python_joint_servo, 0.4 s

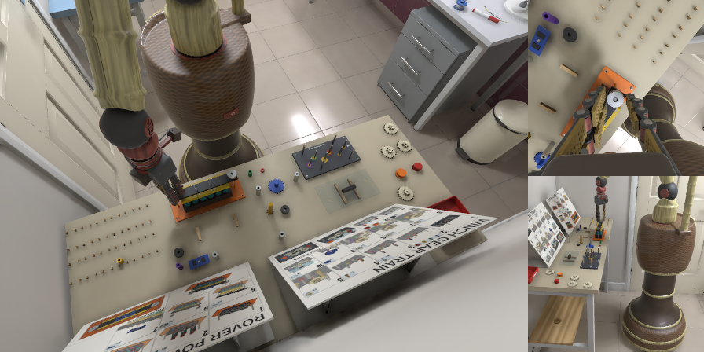R joints 39 12 38 98 0 32 27, 421 -314 104, 0 0 -100, -91 -42 0, 31. Torso joints 250. Base. Camera 812 -298 774, -38 29 -88, 57 82 2
arm.servo_j([0.676, 0.205, 0.667, 1.711, -0.005, 0.557, 0.469])
arm.gripper.move(0.031)
torso.move(0.250)
base.move(0.000, 0.000, 0.000)

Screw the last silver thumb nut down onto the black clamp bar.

arm.servo_j([0.676, 0.206, 0.666, 1.712, -0.005, 0.556, -0.455])
